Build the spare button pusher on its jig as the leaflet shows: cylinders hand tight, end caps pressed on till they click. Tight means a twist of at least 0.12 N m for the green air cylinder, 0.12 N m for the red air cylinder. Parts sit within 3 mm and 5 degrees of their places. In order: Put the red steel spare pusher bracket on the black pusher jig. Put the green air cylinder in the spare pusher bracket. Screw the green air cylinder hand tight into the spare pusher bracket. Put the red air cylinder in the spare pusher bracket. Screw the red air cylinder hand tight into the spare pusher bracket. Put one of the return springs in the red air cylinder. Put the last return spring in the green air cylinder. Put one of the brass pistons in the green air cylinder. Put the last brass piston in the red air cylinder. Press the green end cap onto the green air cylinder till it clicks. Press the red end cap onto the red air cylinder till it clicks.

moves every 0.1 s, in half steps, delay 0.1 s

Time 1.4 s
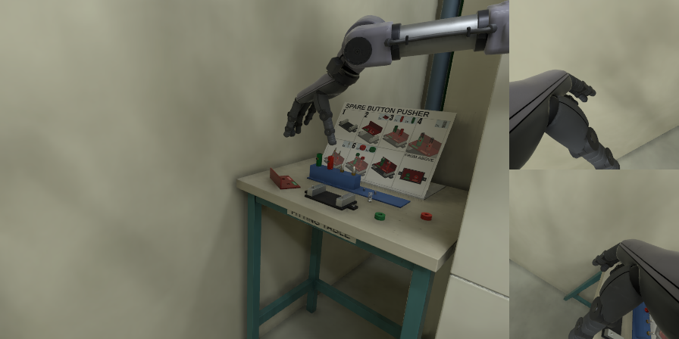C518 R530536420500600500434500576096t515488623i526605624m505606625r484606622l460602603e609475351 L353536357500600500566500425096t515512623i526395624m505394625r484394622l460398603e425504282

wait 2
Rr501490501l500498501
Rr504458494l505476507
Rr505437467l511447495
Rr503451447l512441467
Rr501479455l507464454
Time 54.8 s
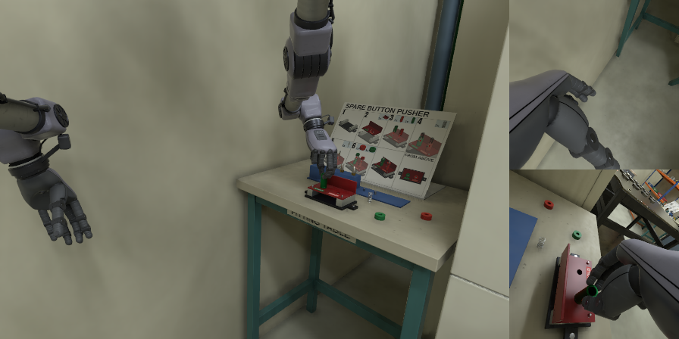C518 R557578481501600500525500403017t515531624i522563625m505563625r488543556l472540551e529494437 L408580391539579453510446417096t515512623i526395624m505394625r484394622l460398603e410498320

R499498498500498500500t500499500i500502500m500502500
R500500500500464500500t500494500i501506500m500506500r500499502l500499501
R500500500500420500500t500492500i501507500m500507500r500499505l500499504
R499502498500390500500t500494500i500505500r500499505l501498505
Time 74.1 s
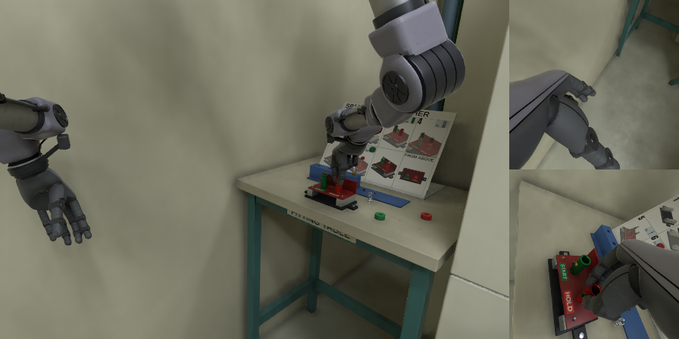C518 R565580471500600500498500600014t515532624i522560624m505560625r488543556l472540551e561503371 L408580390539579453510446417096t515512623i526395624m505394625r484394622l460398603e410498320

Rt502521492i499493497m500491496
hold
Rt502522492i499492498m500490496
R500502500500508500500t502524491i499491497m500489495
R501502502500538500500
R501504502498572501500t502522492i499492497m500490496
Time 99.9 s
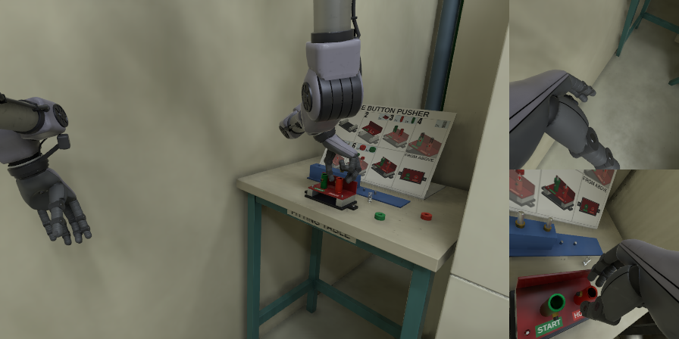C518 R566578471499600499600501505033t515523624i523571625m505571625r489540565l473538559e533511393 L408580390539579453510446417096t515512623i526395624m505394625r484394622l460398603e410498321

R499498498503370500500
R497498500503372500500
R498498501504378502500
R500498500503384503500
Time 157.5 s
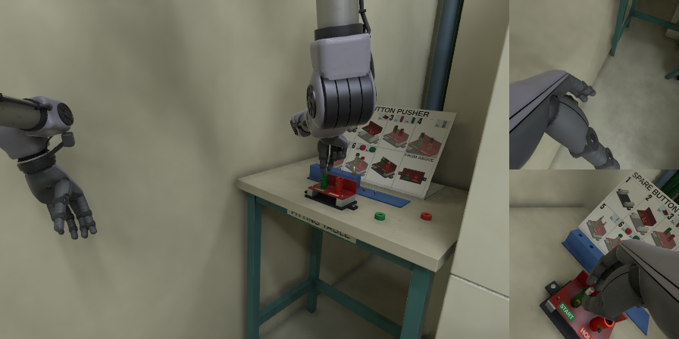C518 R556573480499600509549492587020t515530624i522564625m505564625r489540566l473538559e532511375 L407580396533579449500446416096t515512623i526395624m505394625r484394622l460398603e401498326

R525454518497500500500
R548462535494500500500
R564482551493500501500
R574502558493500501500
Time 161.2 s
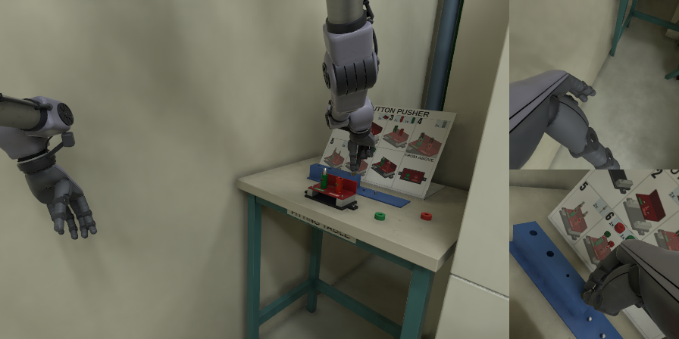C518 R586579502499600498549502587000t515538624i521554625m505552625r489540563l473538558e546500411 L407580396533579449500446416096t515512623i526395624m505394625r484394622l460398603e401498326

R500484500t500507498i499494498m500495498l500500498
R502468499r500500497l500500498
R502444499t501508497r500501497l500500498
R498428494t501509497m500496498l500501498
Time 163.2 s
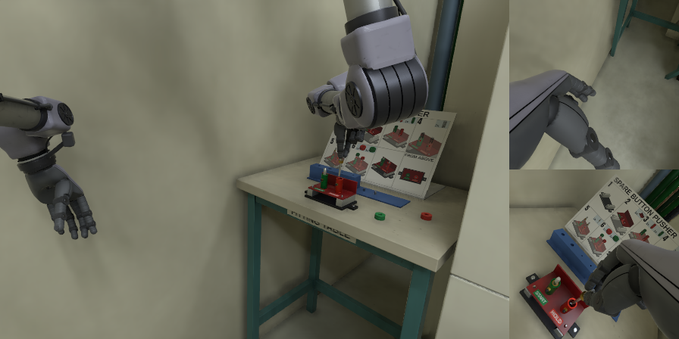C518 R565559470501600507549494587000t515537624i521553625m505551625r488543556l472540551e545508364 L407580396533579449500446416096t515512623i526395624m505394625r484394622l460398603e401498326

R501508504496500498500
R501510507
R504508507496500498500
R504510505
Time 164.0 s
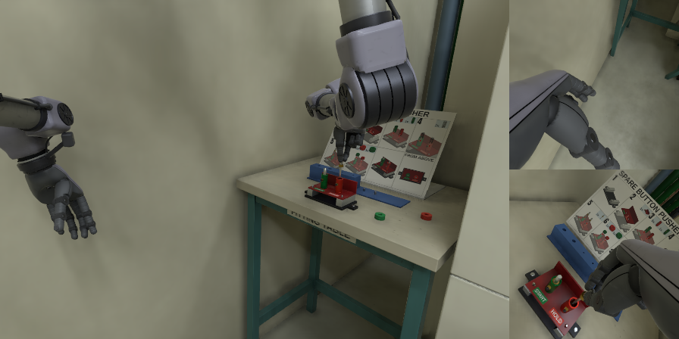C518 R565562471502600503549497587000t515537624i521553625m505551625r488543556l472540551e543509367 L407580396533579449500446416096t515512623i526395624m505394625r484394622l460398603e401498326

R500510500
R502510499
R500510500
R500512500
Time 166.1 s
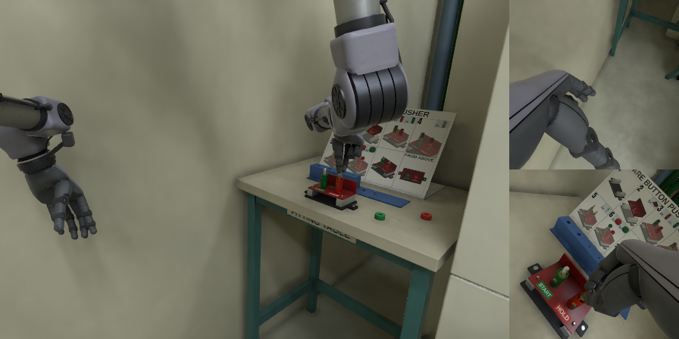C518 R565570471502600503549497587000t515537624i521553625m505551625r488543556l472540551e541510369 L407580396533579449500446416096t515512623i526395624m505394625r484394622l460398603e401498326

R500504500
R500504500
R500504500
R500504500
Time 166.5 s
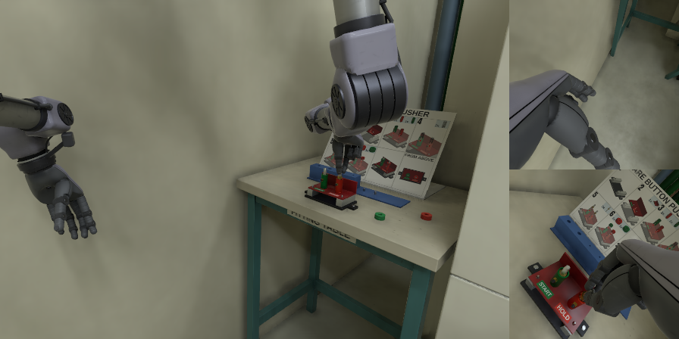C518 R565571471502600503549497587000t515537624i521553625m505551625r488543556l472540551e541510369 L407580396533579449500446416096t515512623i526395624m505394625r484394622l460398603e401498326

hold
R500504500
hold
R500504500
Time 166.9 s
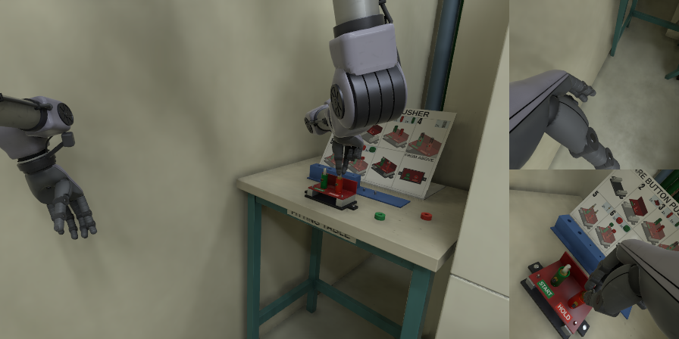C518 R565572471502600503549497587000t515537624i521553625m505551625r488543556l472540551e541510369 L407580396533579449500446416096t515512623i526395624m505394625r484394622l460398603e401498326

R500504500
R500504500
R501504502
hold
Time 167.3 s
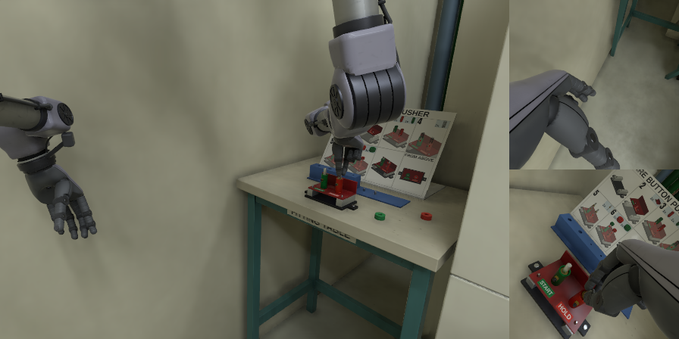C518 R565573471502600503549497587000t515537624i521553625m505551625r488543556l472540551e540510369 L407580396533579449500446416096t515512623i526395624m505394625r484394622l460398603e401498326

hold
R500500500
hold
hold
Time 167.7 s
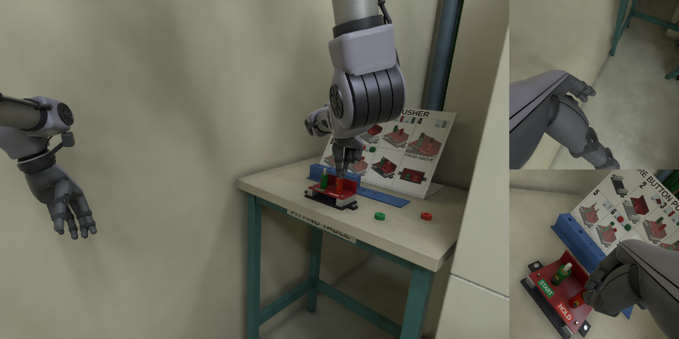C518 R565573471502600503549497587000t515537624i521553625m505551625r488543556l472540551e540510369 L407580396533579449500446416096t515512623i526395624m505394625r484394622l460398603e401498326

Rt500504499i500498499m500498499
Rt500501500i500500501m500499500
Rt500499500i500501500m500501500
hold
Rt500499499i500501499m500501499
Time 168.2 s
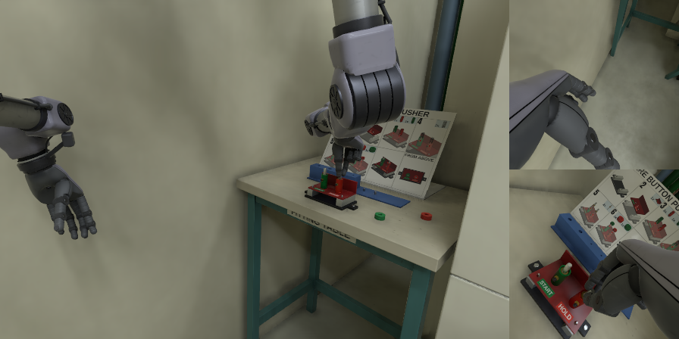C518 R565573471502600503549497587003t515536624i521555626m505552625r488543556l472540551e540510369 L407580396533579449500446416096t515512623i526395624m505394625r484394622l460398603e401498326

Rt500499500i500501500m500502500
Rt500495500i501505500m500506500
Rt500494501i501507500m500510500r500498505l500499504
Rm500508500r500497506
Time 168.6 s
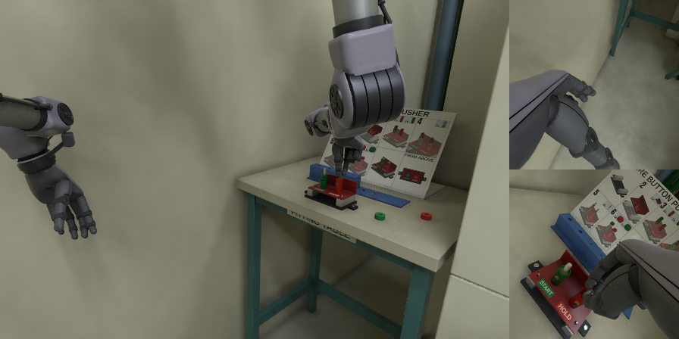C518 R565573471502600503549497587010t515533624i521558625m505556625r488543556l472540551e540510369 L407580396533579449500446416096t515512623i526395624m505394625r484394622l460398603e401498326

Rt500499500i500503500r500498508l500499505
Rt500501500m500501500l500499504
Rt500502500r500500504l500499504
hold
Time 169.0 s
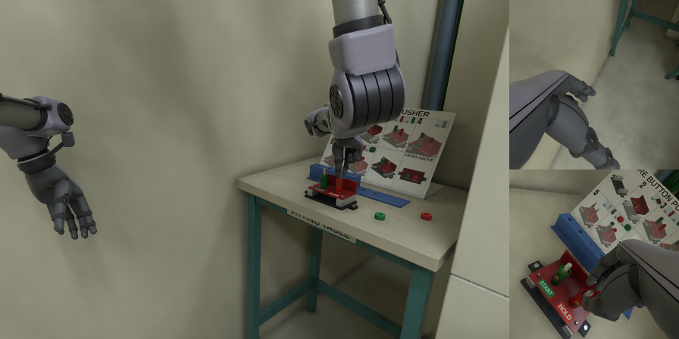C518 R565573471502600503549497587017t515530624i522562625m505562625r489540564l473538557e540510369 L407580396533579449500446416096t515512623i526395624m505394625r484394622l460398603e401498326

hold
R498478501t500496500i500504500m500504500
R500460497t500492500i501508500m500508500
R517462480t500489500i501510500m500510500
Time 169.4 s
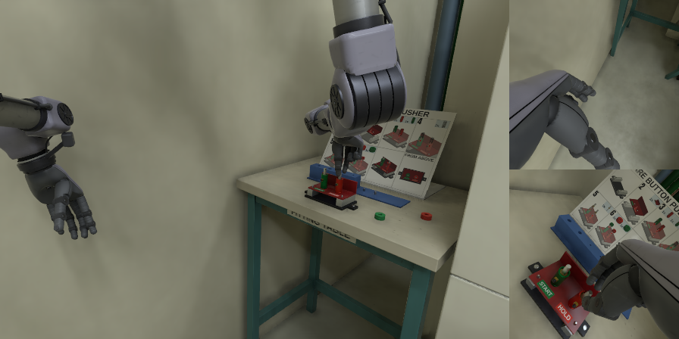C518 R565570471502600503549496587021t515529624i522565625m505565625r489540566l473538559e541510369 L407580396533579449500446416096t515512623i526395624m505394625r484394622l460398603e401498326

R535486458497500500500t500490500i501510500m500510500
R549514443
R555538438498500501500
R555550435498500501500
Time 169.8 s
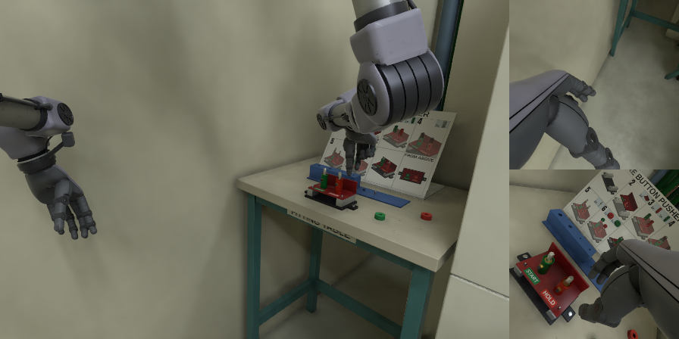C518 R573570463502600502549497587043t515518624i523576625m505576625r489540566l473538559e548506362 L407580396533579449500446416096t515512623i526395624m505394625r484394622l460398603e401498326

R553552432497500503500
R551548434
R551548439497500500500
R536544459
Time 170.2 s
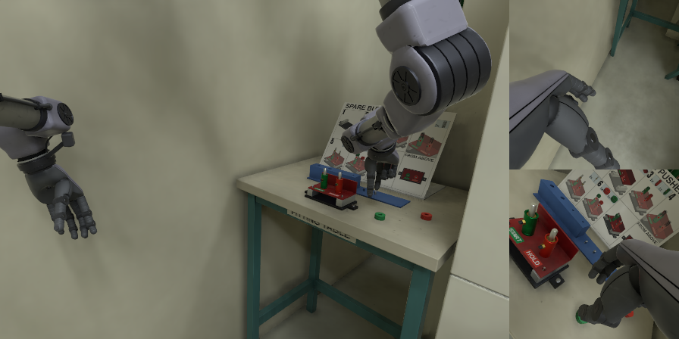C518 R584580449500600500549499587044t515518624i523576625m505576625r489540566l473538559e557501354 L407580396533579449500446416096t515512623i526395624m505394625r484394622l460398603e401498326

R519540479
R506526492
hold
hold
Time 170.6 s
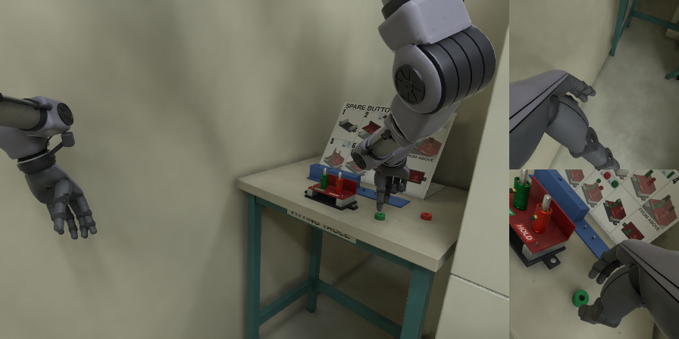C518 R587587444501600500549500587044t515518624i523576625m505576625r489540566l473538559e558501353 L407580396533579449500446416096t515512623i526395624m505394625r484394622l460398603e401498326

hold
R498520501
R498538501500500503500
R497542503
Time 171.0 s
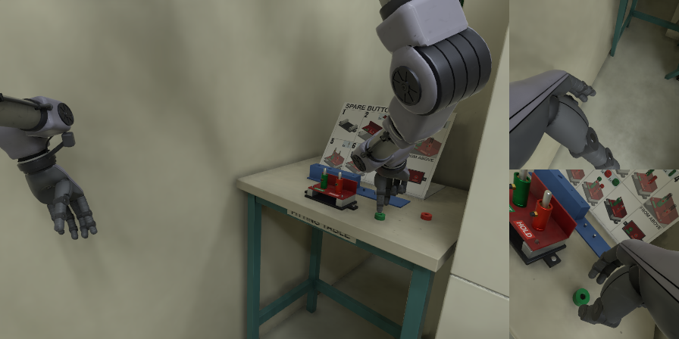C518 R588589444501600500549500587044t515518624i523576625m505576625r489540566l473538559e557501354 L407580396533579449500446416096t515512623i526395624m505394625r484394622l460398603e401498326

R501530502
R502518499
R500508500
hold
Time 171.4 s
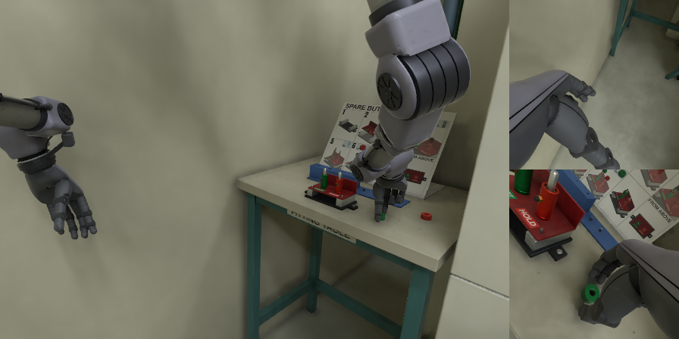C518 R587595445500600500549501587044t515518624i523576625m505576625r489540566l473538559e554503358 L407580396533579449500446416096t515512623i526395624m505394625r484394622l460398603e401498326

Rt500502500i500499500m500499500
R500498500t500506500i500495500m500495500
Rt500509500i499492500m500492500
R500500500500502500500t500510500i499490500m500490500
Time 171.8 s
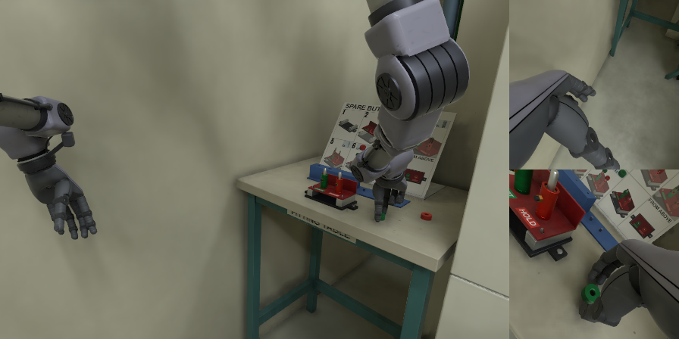C518 R587595445500600500549500587037t515522624i523573625m505573625r489540566l473538559e554504358 L407580396533579449500446416096t515512623i526395624m505394625r484394622l460398603e401498326

R500500500t500503500i500499500m500499500
R500500500t501517495i499492498m500492497r500500498l500500498
Rt500498500i500498500m500500501r500500501l500499500
Rt500504499i500497500m500497500r500500501
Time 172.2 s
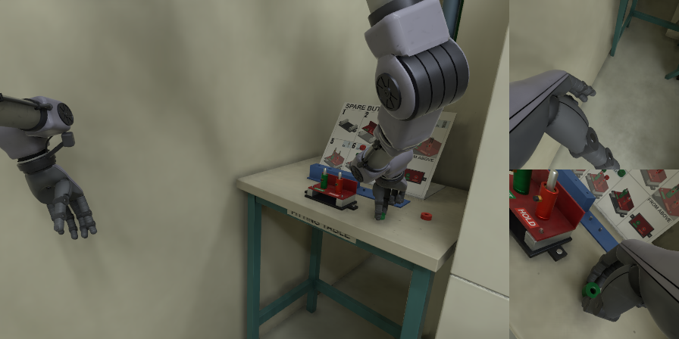C518 R587595445500600500549500587021t515531623i522566625m505567625r489540565l473538558e554504358 L407580396533579449500446416096t515512623i526395624m505394625r484394622l460398603e401498326

Rt502520493i499490497m500490496r500500498l500500499
Rt504536484i499484494m500483492l500500497
Ri499483494m500483492r500500497
R500498500t504532486r500500497l500500498
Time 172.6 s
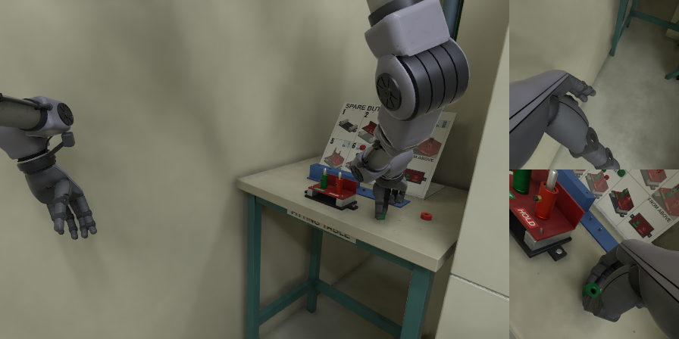C518 R587595445500600500549500587019t515532623i522565625m505566625r489540563l473537557e554504358 L407580396533579449500446416096t515512623i526395624m505394625r484394622l460398603e401498326

R500484500500498500500t504531487i499485495m500483493l500500498
R498466501500494500500t504528489i499486496m500485494r500500497l500500498
R497442505500488500500t503525490i499488496m500486494r500500497l500501498
R489422512500484500500t503522492i499489497m500488495l500501498
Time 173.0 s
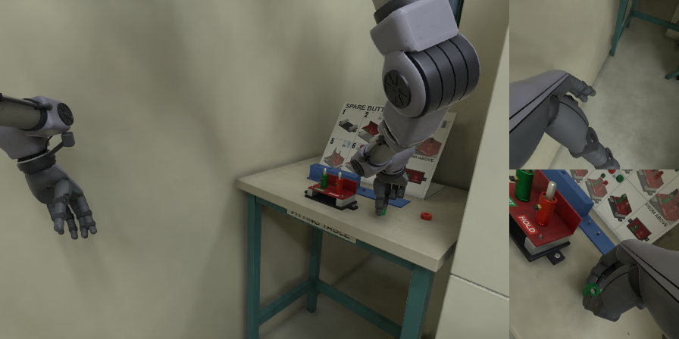C518 R587590445500600500547500588019t515532623i522565625m505566625r489540560l473537554e556502356 L407580396533579449500446416096t515512623i526395624m505394625r484394622l460398603e401498326

R478416526500480500500t502519493i499491497m500489496r500501497l500501498
R465422540500476500500t502517494m500490496l500501498
R450436555500476500500t502516495i499492498
R442448564500476500500r500501499l500501499
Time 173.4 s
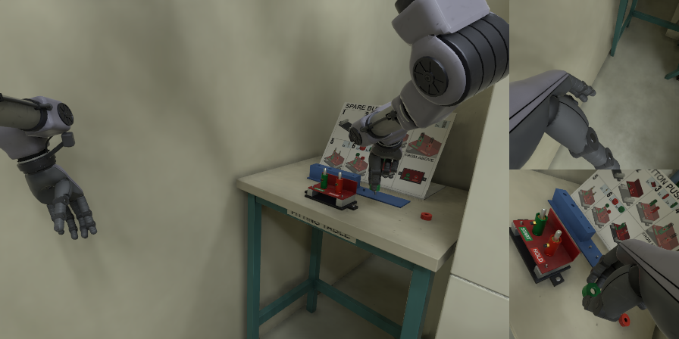C518 R582574451500600500533500594020t515531623i522565625m505566625r488541557l473539552e563497352 L407580396533579449500446416096t515512623i526395624m505394625r484394622l460398603e401498326

R436460570500476500500t502519494i499491498r500502499l500501499
R434464574500476500500i499491497m500490496
R435468575501478502500
R433468579501476502500
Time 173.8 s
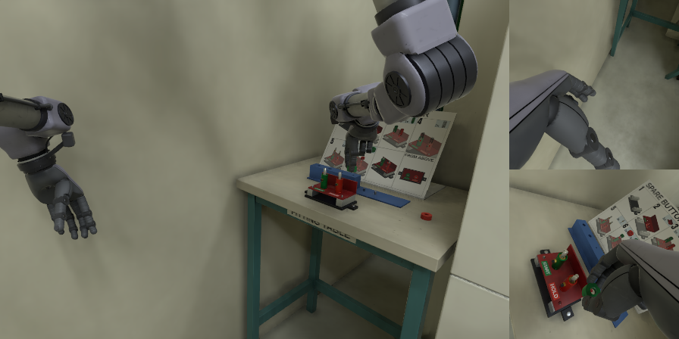C518 R569566465501600500517500599020t515531624i522565625m505566625r488543556l472540551e557502360 L407580396533579449500446416096t515512623i526395624m505394625r484394622l460398603e401498326

R437482574500476500500
R443500566500478500500
R465522540498486501500
R487534519500492500500
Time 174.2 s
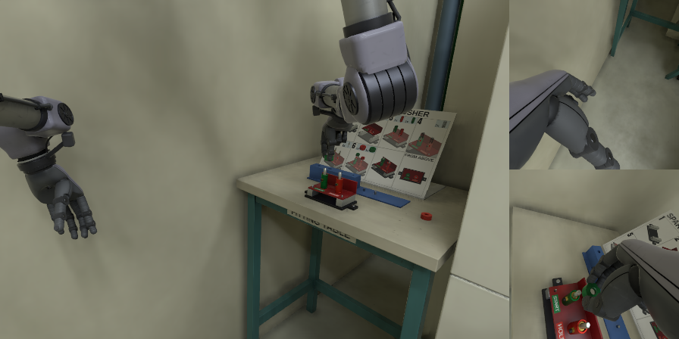C518 R556563480500600501501499600020t515531624i522565625m505566625r488543556l472540551e547508374 L407580396533579449500446416096t515512623i526395624m505394625r484394622l460398603e401498326

R500528503500496500500
hold
hold
hold
hold
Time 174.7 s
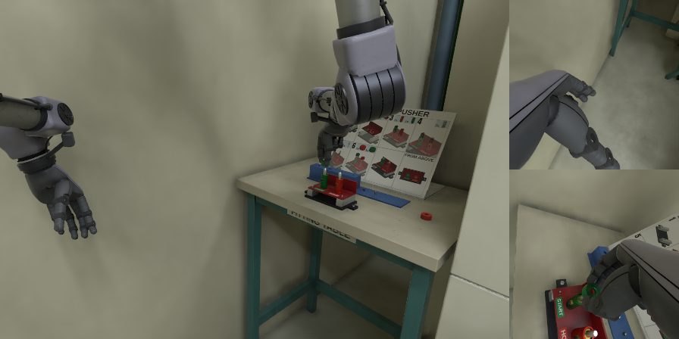C518 R556568481500600500499500600020t515531624i522565625m505566625r488543556l472540551e545509378 L407580396533579449500446416096t515512623i526395624m505394625r484394622l460398603e401498326

R500506500
R502514499
R502518499
R502518499
R498512501
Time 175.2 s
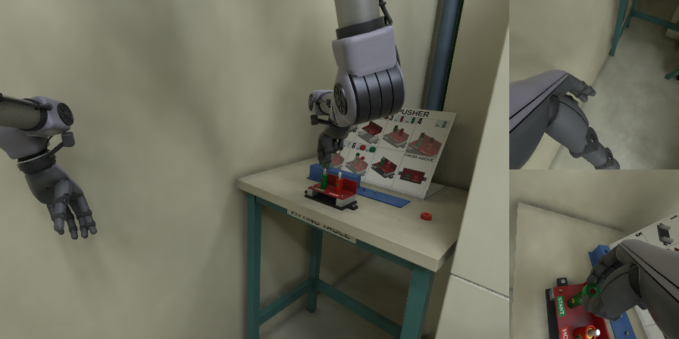C518 R556570481500600500499500600020t515531624i522565625m505566625r488543556l472540551e544509378 L407580396533579449500446416096t515512623i526395624m505394625r484394622l460398603e401498326

R498508501
R499504498
R500504497
R500504497
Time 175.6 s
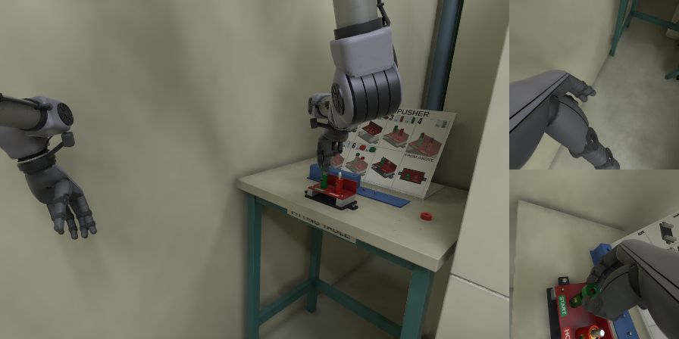C518 R556572481500600500499500600020t515531624i522565625m505566625r488543556l472540551e543509378 L407580396533579449500446416096t515512623i526395624m505394625r484394622l460398603e401498326

R503504500
R503504500
R503504503
R498504501
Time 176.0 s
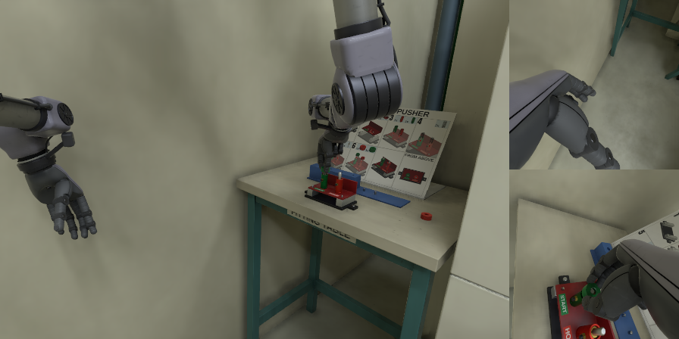C518 R556573481500600500499500600020t515531624i522565625m505566625r488543556l472540551e543509378 L407580396533579449500446416096t515512623i526395624m505394625r484394622l460398603e401498326

hold
R499504498t501520493m500489496
hold
R500504500
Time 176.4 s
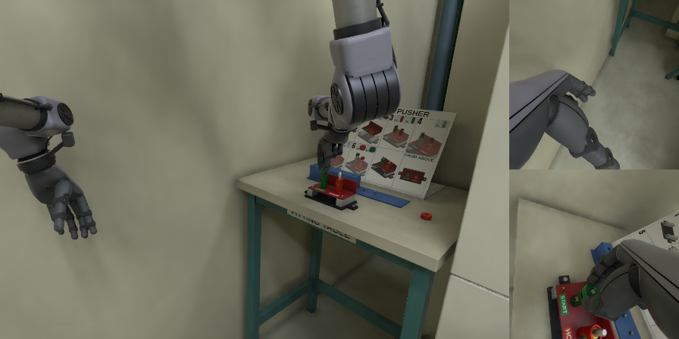C518 R556573481500600500499500600020t515531624i522565625m505566625r488543556l472540551e543509379 L407580396533579449500446416096t515512623i526395624m505394625r484394622l460398603e401498326

R500504500
hold
hold
hold
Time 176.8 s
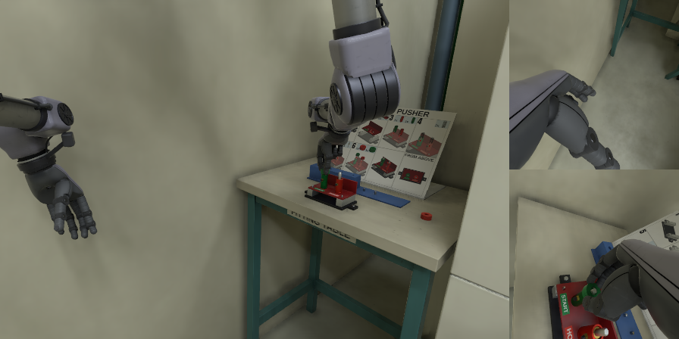C518 R556574481500600500499500600020t514531624i522564625m505566625r488543556l472540551e543509379 L407580396533579449500446416096t515512623i526395624m505394625r484394622l460398603e401498326

R500504500
R502508499
R500512500
R500514500
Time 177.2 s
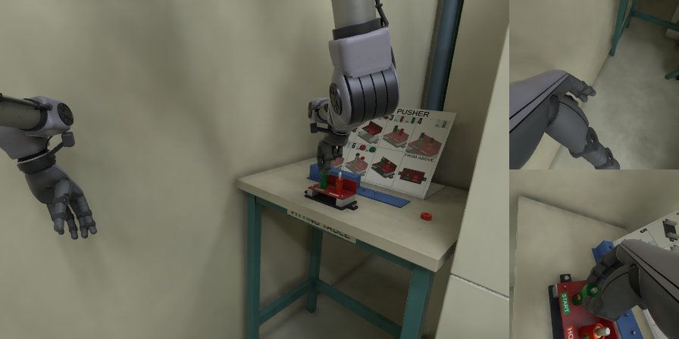C518 R556575481500600500499500600020t514531624i522564625m505566625r488543556l472540551e543509379 L407580396533579449500446416096t515512623i526395624m505394625r484394622l460398603e401498326

R500516500
R500514500
R502514499
Rt503521493
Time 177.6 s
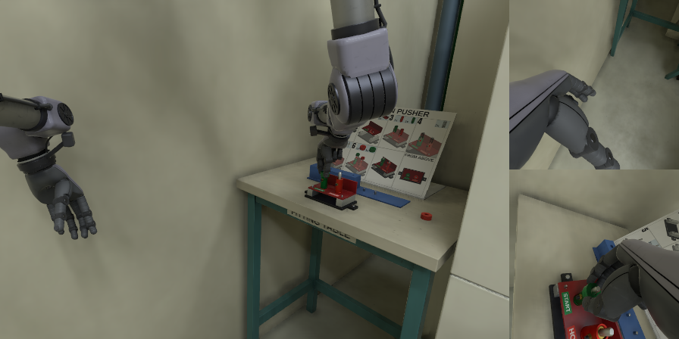C518 R556577481500600501499499600019t515530624i522564624m505565624r488543556l472540551e542509379 L407580396533579449500446416096t515512623i526395624m505394625r484394622l460398603e401497326

hold
Rt503523492
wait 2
R502502499t501512497i500496499m500495498
Rt500499500i500499500m500499500
Ri500501500m500501500
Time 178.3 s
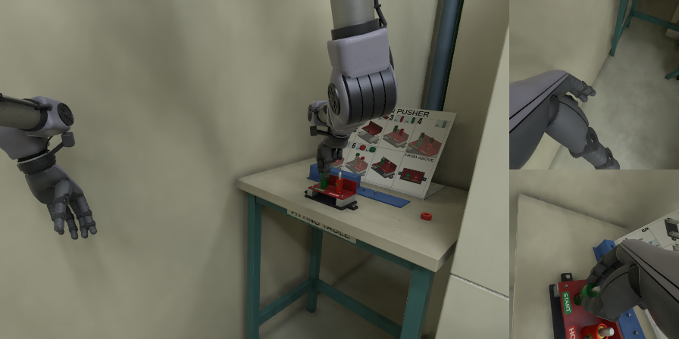C518 R556577481500600500499500600020t515530624i522564624m505565624r488543556l472540551e542509379 L407580396533579449500446416096t515512623i526395624m505394625r484394622l460398603e401498326

R502500499
Rt500500499i500501500m500501500
R502496499t500499500i500501500m500501500
Rt500495500i500505500m500505500
Rt500493500i501507500m500507500r500498505l500499504
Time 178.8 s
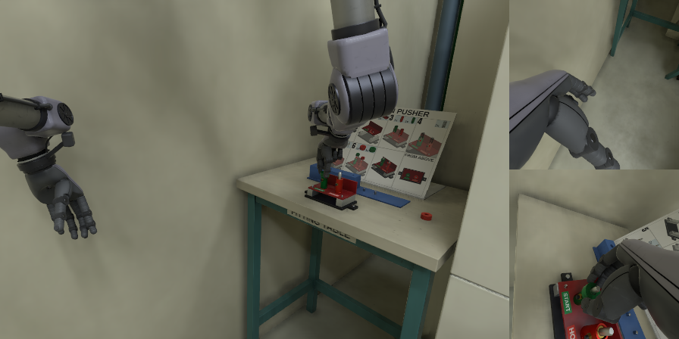C518 R556577481500600500499500600024t515528624i522566625m505567625r488543556l472540551e542509379 L407580396533579449500446416096t515512623i526395624m505394625r484394622l460398603e401498326

Rt500495500i501507500m500505500r500499505l500499505
Ri500503501m500501501r500499505l500499505
R500496500t500497501i500502501m500501501r500499505l500499504
R499476498t500496501i500502501m500503501r500499505l500499504
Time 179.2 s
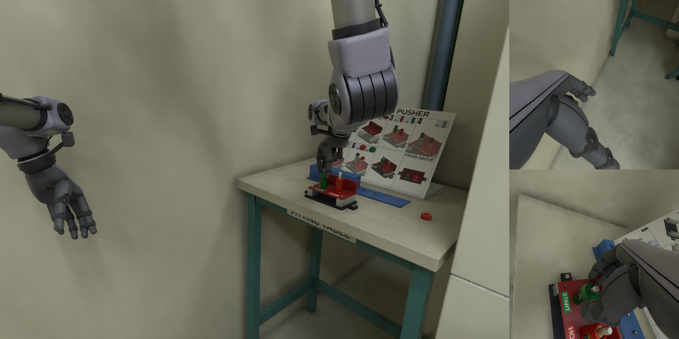C518 R556576481500600500499500600037t515522624i523574625m505573625r488542561l473539555e542509379 L407580396533579449500446416096t515512623i526395624m505394625r484394622l460398603e401498326

R502456496500502500500i500502500m500503500r500499504
R523448486500518500500
R549456475500538500500
R572486461500548500500
